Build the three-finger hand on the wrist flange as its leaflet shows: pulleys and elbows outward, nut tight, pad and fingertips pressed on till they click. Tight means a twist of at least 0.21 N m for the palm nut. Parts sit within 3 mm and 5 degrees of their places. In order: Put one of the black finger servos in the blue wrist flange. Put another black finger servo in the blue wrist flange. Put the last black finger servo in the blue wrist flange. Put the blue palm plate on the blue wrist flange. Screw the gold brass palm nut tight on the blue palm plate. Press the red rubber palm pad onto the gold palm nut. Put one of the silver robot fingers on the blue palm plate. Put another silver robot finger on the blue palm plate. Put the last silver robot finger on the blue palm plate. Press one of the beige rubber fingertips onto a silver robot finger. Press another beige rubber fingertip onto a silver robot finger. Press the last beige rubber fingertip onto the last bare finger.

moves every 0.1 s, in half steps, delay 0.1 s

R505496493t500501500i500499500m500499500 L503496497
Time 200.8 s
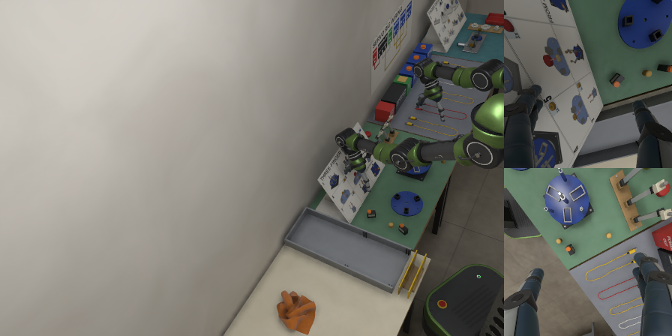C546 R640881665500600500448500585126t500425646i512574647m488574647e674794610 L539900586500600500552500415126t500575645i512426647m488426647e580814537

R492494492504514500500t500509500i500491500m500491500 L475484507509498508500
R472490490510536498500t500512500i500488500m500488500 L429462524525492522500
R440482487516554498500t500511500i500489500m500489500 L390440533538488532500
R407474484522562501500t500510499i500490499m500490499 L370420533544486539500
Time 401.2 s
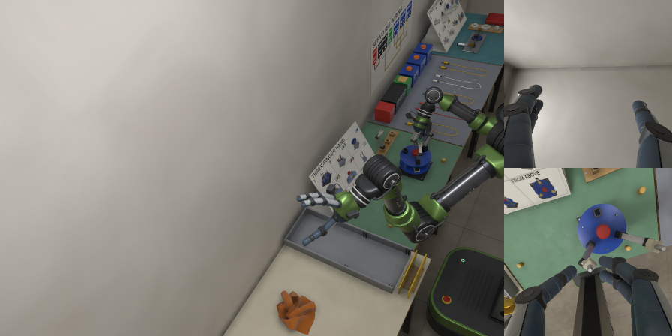C546 R615880619500600500574500567032t500475646i512524647m488524646e695851584 L483731415408487462494598483126t500575645i512426647m488426646e566800452

R434466603499530499500
R428498614499530499500
R426520615500530500500
R428536614501530499500
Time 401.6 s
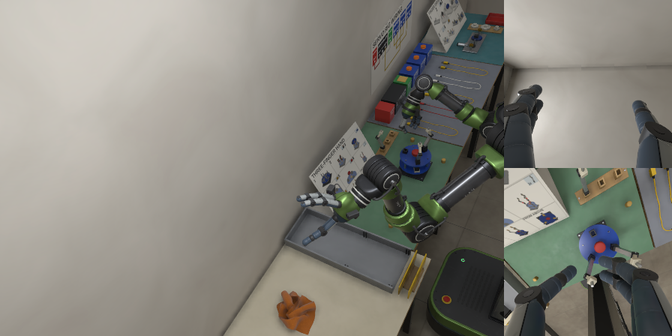C546 R604872634501600499584500554032t500475646i512524647m488524646e682847595 L483731415408488462494598483126t500575645i512426647m488426646e566800452

R430548610501528499500
R433558607501526499500
R437568603501526501500
R440582598501526501500
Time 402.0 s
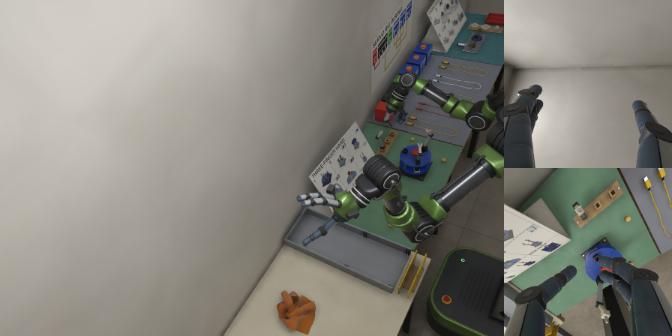C546 R592880653502600498592499540032t500475646i512524647m488524646e672841606 L483731415408487462494598483126t500575645i512426647m488426646e566800452

R446590587503526500500
R461588565503524500500
R477578543503520500500
R492558521
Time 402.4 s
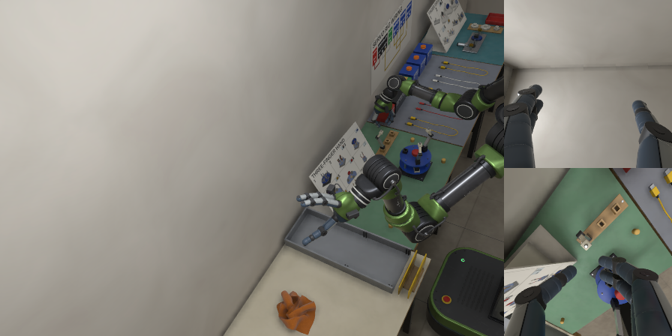C546 R582893667503600497597498526032t500475646i512524647m488524646e662833615 L483731415408488462494598483126t500575645i512426647m488426646e566800452

R498538507
hold
R504508499
hold
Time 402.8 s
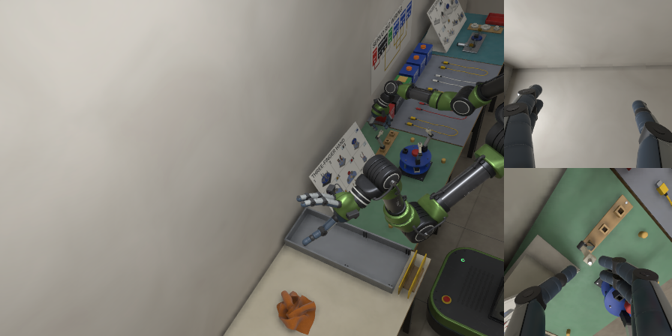C546 R581901670503600498598498521032t500475646i512524647m488524646e660830618 L483731415408487462494598483126t500575645i512426647m488426646e566800452

hold
hold
hold
R503518500
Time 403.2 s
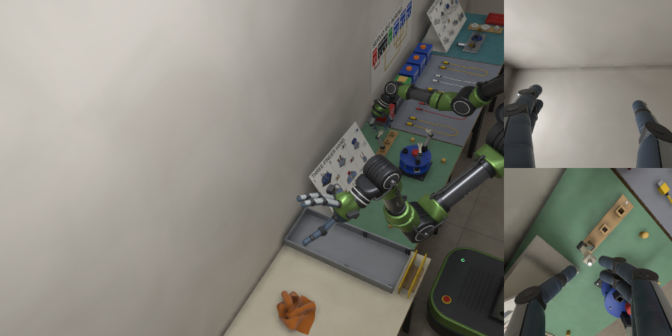C546 R581902670503600498598498521032t500475646i512524647m488524646e660830617 L483731415408488462494598483126t500575645i512426647m488426646e566800452

R503536500
R501540501
R503534503
R503522503
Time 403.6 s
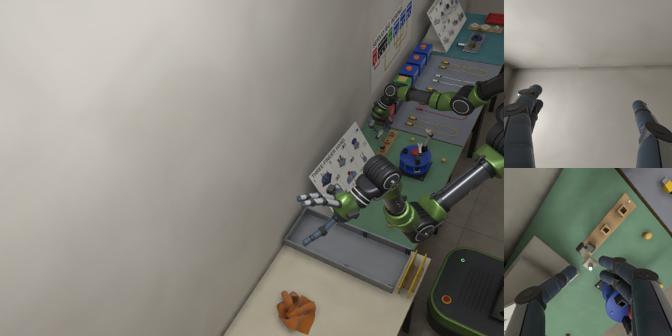C546 R581906670503600498598498521032t500475646i512524647m488524646e659829618 L483731415408488462494598483126t500575645i512426647m488426646e566800452

R504514502
R504508499
hold
hold
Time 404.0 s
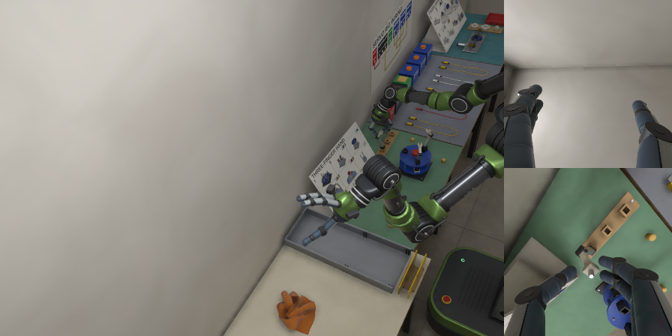C546 R581909670503600498598498521032t500475646i512524647m488524646e658828619 L483731415408488462494598483126t500575645i512426647m488426646e566800452

hold
hold
Rt500505500i500495500m500496501
hold
Rt500505500i500495500m500496500
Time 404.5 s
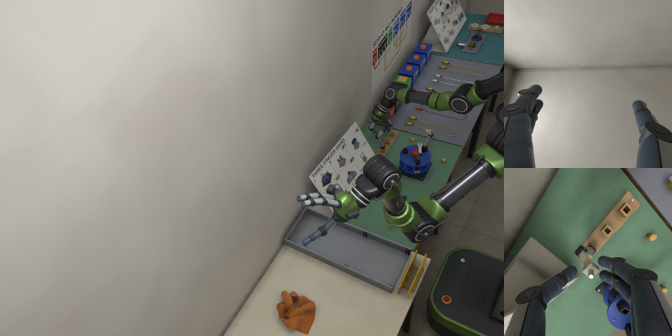C546 R581910670503600498598498521028t500477646i512522647m488523647e658828619 L483731415408488462494598483126t500575645i512426647m488426646e566800452

Rt500505500i500494500m500494500
Rt500505500i500495500m500494500
Rt500505500i500494500m500495500
Rt500505500i500494500m500494500
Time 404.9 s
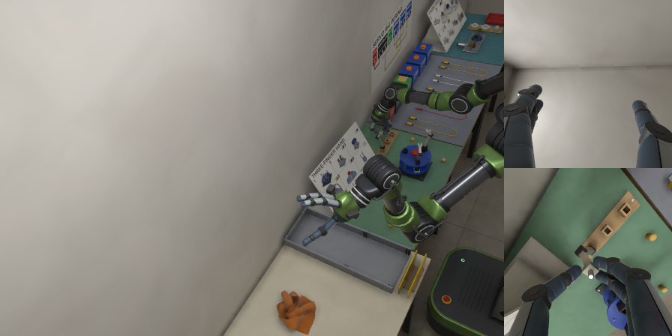C546 R581910670503600498598498521016t500483646i512516647m488516647e658828619 L483731415408488462494598483126t500575645i512426647m488426646e566800452

Rt500500499i500499500m500494500
Rt500504499i500497499m500497499
Rt500509496i500494497m500495497
Rt500510496i500493497m500495497
hold
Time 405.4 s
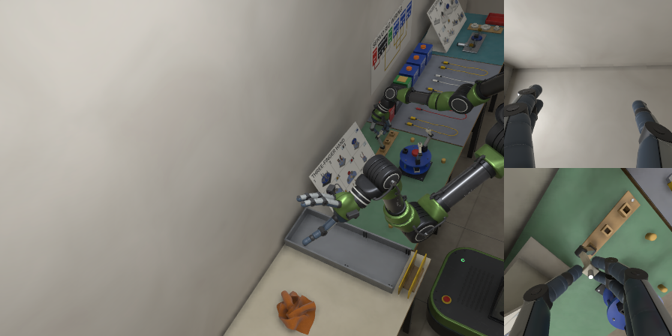C546 R581910670503600498598498521012t500484645i512514647m488514647e658828619 L483731415408488462494598483126t500575645i512426647m488426646e566800452

Ri500493497m500493497
hold
Rm500493498
hold
R503490500
R503476500
R504466502
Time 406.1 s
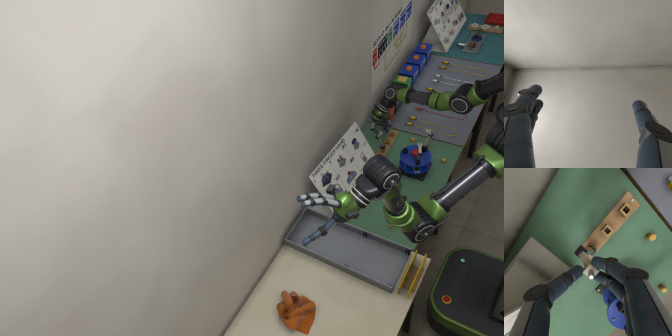C546 R581909670503600498598498521012t500485645i512514647m488514647e658828619 L483731415408488462494598483126t500575645i512426647m488426646e566800452

R504466502
R503470500t500509497i500492497
R503480500t500510497i500491497m500492497
R503488500t500511496m500491496
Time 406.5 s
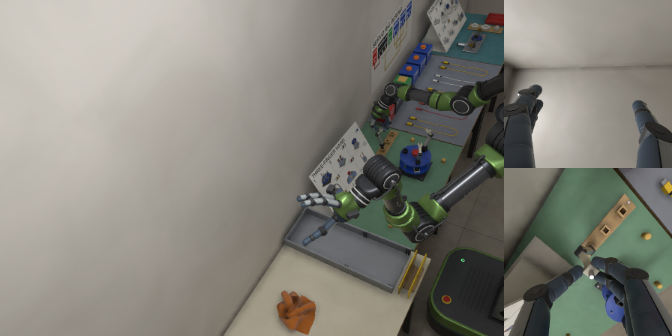C546 R581904670502600499598498521011t500485645i512514647m488514647e660830618 L483731415408487462494598483126t500575645i512426647m488426646e566800452

Ri500490496m500490496
R503496500
Rt500511496
hold
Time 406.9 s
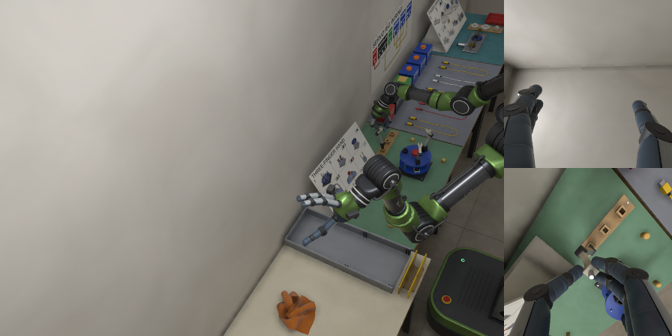C546 R581903670503600498598498521011t500485645i512513646m488514646e660830618 L483731415408488462494598483126t500575645i512426647m488426646e566800452

hold
R521462478
R539424457501502501500
R558396433
R569390421501502501500
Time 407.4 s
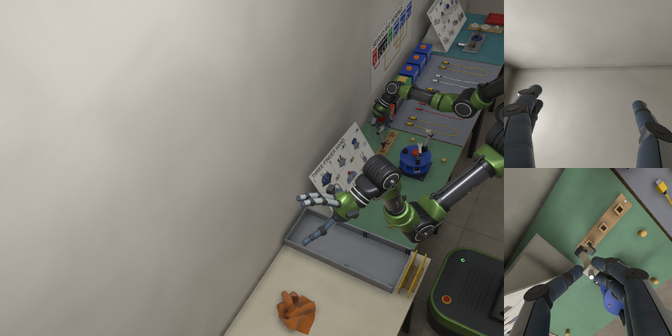C546 R583898668502600499598498521011t500485645i512513646m488514646e663834614 L483731415408488462494598483126t500575645i512426647m488426646e566800452

R575396410501500501500
R578406405
R578430405501500501500
R575460410
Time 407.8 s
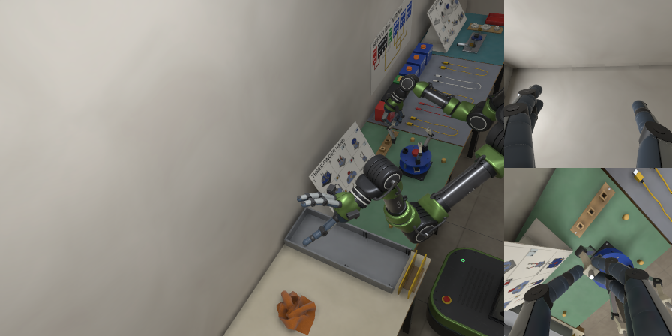C546 R594881654500600500598499520011t500485645i512513646m488514646e675843602 L483731415408487462494598483126t500575645i512426647m488426646e566800452

R557494432
R536518459
R516524482
R507522496
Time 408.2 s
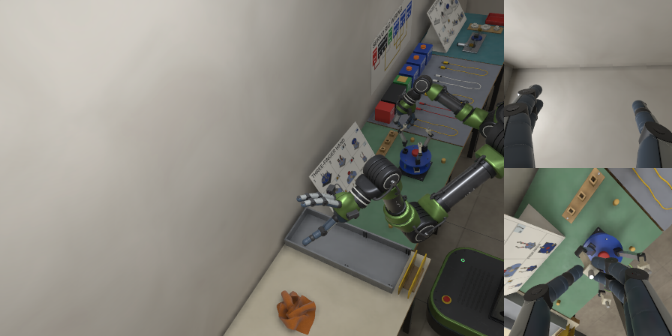C546 R604878642500600501598500520011t500485645i512513646m488514646e685848593 L483731415408487462494598483126t500575645i512426647m488426646e566800452

R503514500
hold
hold
hold
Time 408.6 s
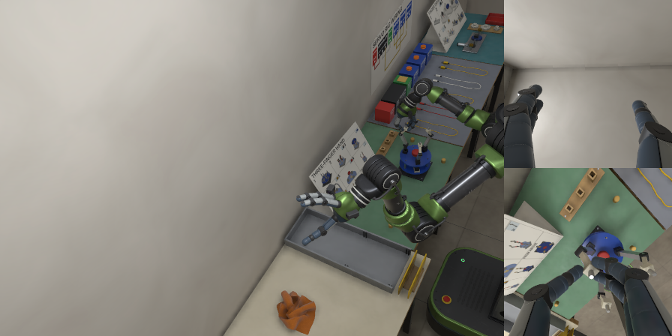C546 R604881641500600501598500520011t500485645i512513646m488514646e686849592 L483731415408488462494598483126t500575645i512426647m488426646e566800452

hold
R503500500
hold
hold
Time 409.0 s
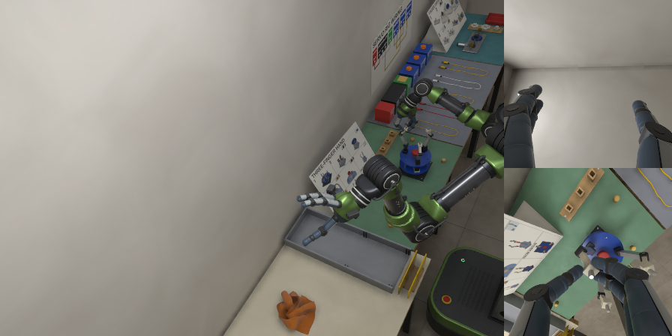C546 R604881641500600501598500520011t500485645i512513646m488514646e686849592 L483731415408487462494598483126t500575645i512426647m488426646e566800452

hold
R503500500
R503504500
R503508500
R503512500
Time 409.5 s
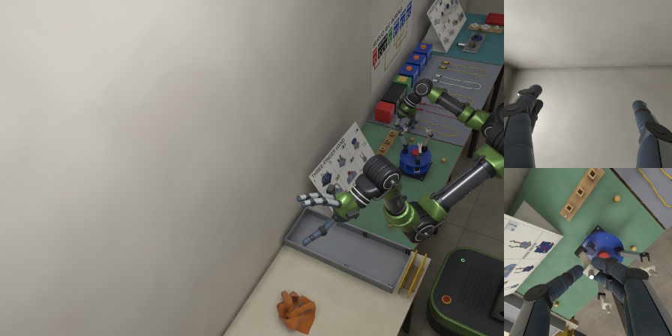C546 R604881641500600501598500520011t500485645i512513646m488514646e686849592 L483731415408488462494598483126t500575645i512426647m488426646e566800452

R504512502
R504512502
hold
R503504500
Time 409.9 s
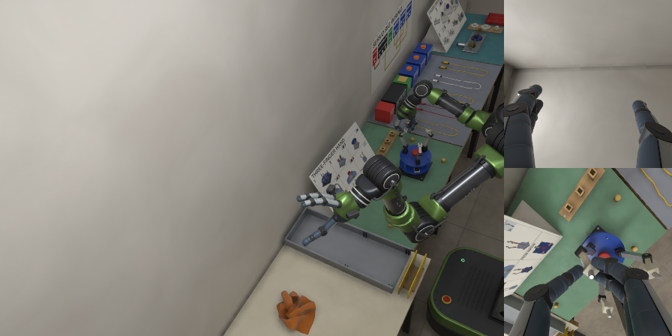C546 R604883641500600501598500520011t500485645i512513646m488514646e686849592 L483731415408488462494598483126t500575645i512426647m488426646e566800452

hold
hold
hold
R503510500
R503518500
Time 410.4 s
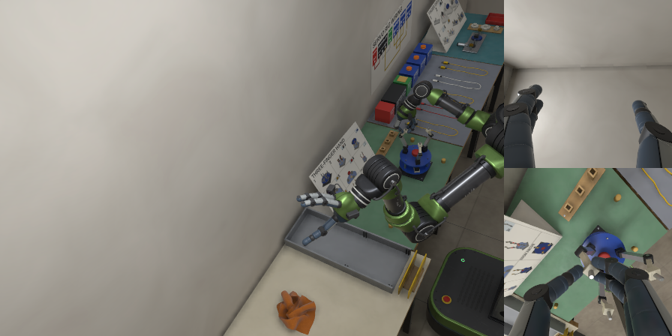C546 R604884641500600501598500520011t500485645i512513646m488514646e687849592 L483731415408488462494598483126t500575645i512426647m488426646e566800452

R503522500
R503518500
hold
hold
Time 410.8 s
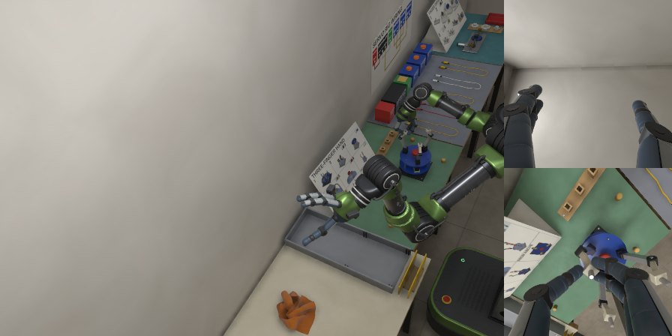C546 R604887641500600500598499520011t500485645i512513646m488514646e687849591 L483731415408488462494598483126t500575645i512426647m488426646e566800452

hold
hold
hold
R503502503
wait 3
Rt500508497i500493498m500493498
Rt500503499i500497499m500498499
Rt500499500i500501500m500501500
Rt500498500i500502500m500502500
Rt500497500i500503500m500503500
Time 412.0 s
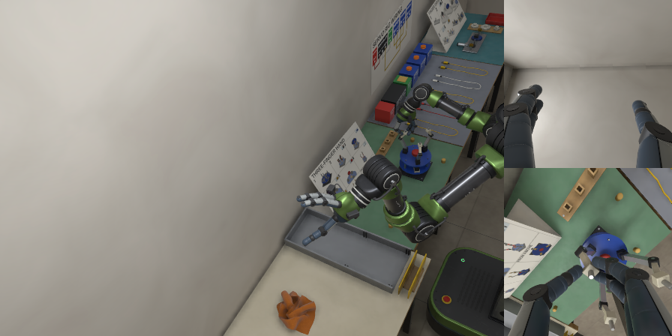C546 R604888641500600501598500520014t500484645i512515647m488515646e687849591 L483731415408488462494598483126t500575645i512426647m488426646e566800452

Rt500496500i500504500m500504500
Rt500492500i500509500m500509500
Rt500494500i500507500m500507500
Rt500496500
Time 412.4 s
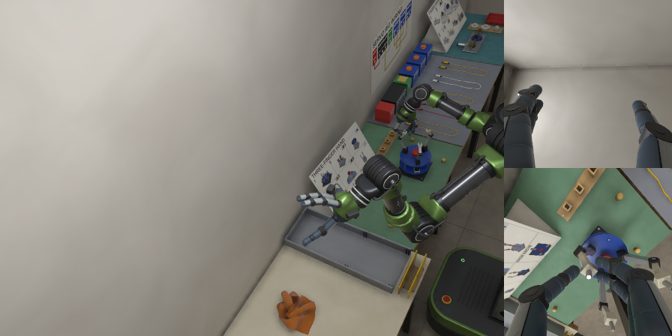C546 R604888641500600500598500520026t500478645i512521647m488521647e687849591 L483731415408488462494598483126t500575645i512426647m488426646e566800452

hold
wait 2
R504462499
R500428492
R488420460500496500500
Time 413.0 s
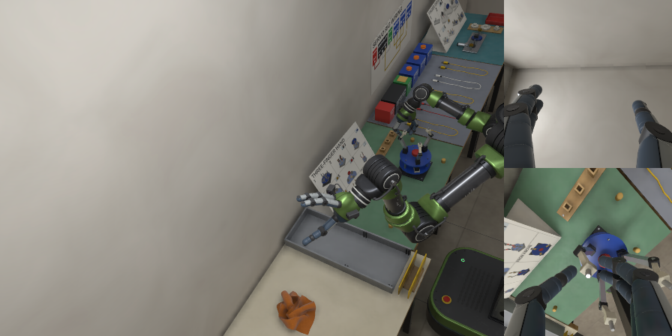C546 R604887641500600500598500520031t500475645i512524647m488524647e687849591 L483731415408488462494598483126t500575645i512426647m488426646e566800452

R474442421500492500500
R463486388500492500500
R457520372500492500500
R454546369500494500500
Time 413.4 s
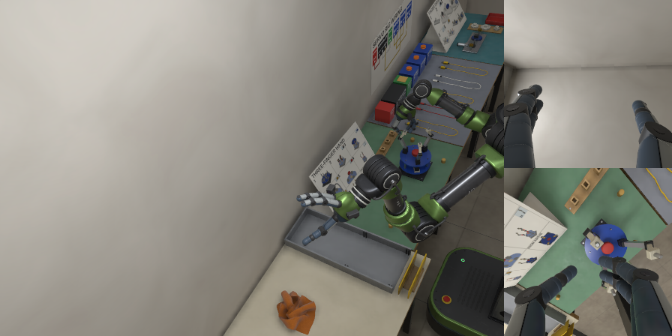C546 R600877631500600501597500523031t500475645i512524647m488524647e686849590 L483731415408487462494598483126t500575645i512426647m488426646e566800452

R455556370500494500500
R457562372499494501500
R458564373499494501500
R458566373
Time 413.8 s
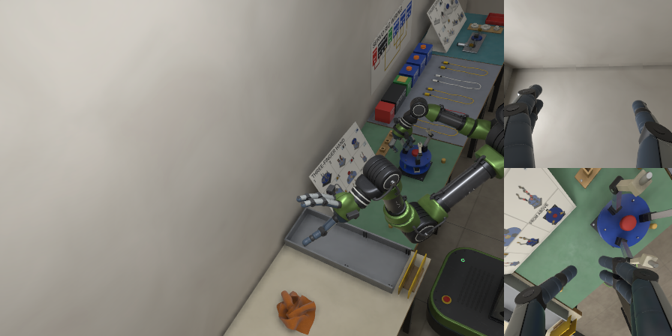C546 R592885610501600501596499526031t500475645i512524647m488524647e687850584 L483731415408488462494598483126t500575645i512426647m488426646e566800452

R458568373499496501500
R458568373499496501500
R459570375499494501500
R459572375
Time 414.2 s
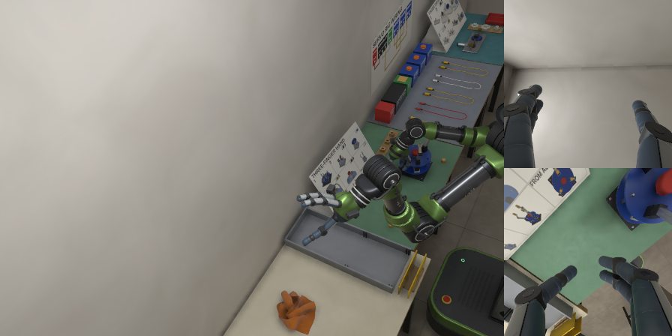C546 R584897589501600501596499529031t500475645i512524647m488524647e686850580 L483731415408488462494598483126t500575645i512426647m488426646e566800452

R459574375499494501500
R461578376
R461580379500494503500
R460588385500494503500
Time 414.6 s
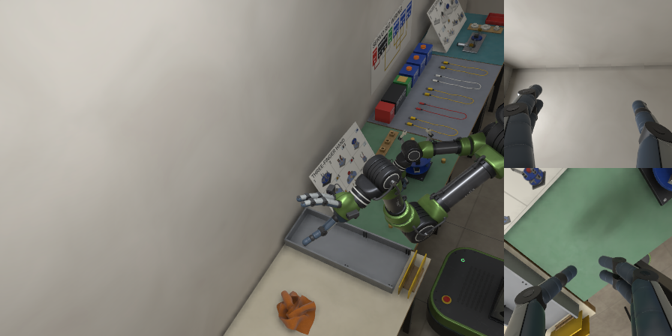C546 R577909568501600501595498532031t500475645i512524647m488524647e680849576 L483731415408488462494598483126t500575645i512426647m488426646e566800452

R463592396497492503500
R473592422
R485586451499494501500
R495566477
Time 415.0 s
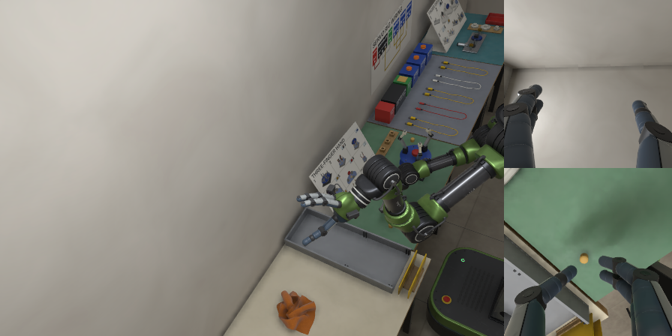C546 R571924550501600501594499535031t500475645i512524647m488524647e669845571 L483731415408488462494598483126t500575645i512426647m488426646e566800452

R500542492
R501520499
hold
hold
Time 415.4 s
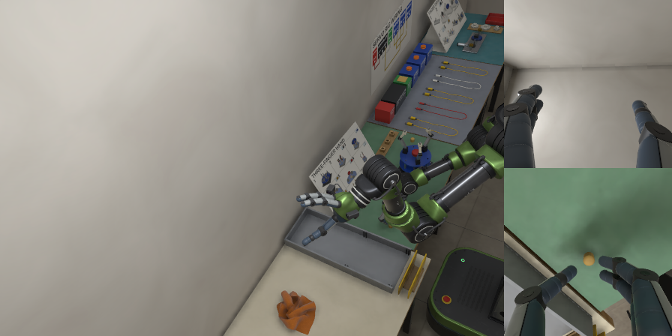C546 R570933547501600501593499537031t500475645i512524647m488524647e664842569 L483731415408488462494598483126t500575645i512426647m488426646e566800452

hold
hold
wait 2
R503496500
hold
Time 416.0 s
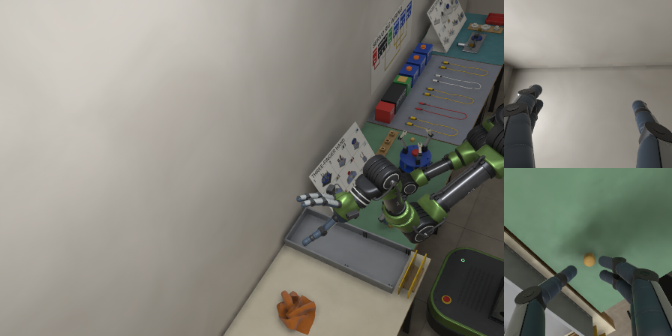C546 R570934547500600501593499537031t500475645i512524647m488524647e663842569 L483731415408488462494598483126t500575645i512426647m488426646e566800452

R503496500
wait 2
R503518500499500501500t500498500i500502500m500502500
R503538500
R503544500t500498500i500502500
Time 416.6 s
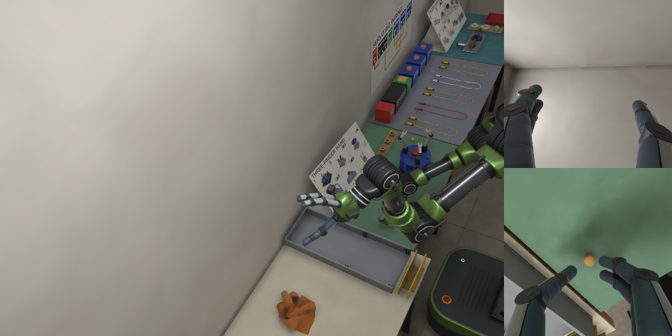C546 R570934547500600501593499537032t500475645i512524647m488524647e663842569 L483731415408487462494598483126t500575645i512426647m488426646e566800452

R503538500
R503524500
R504516502
hold
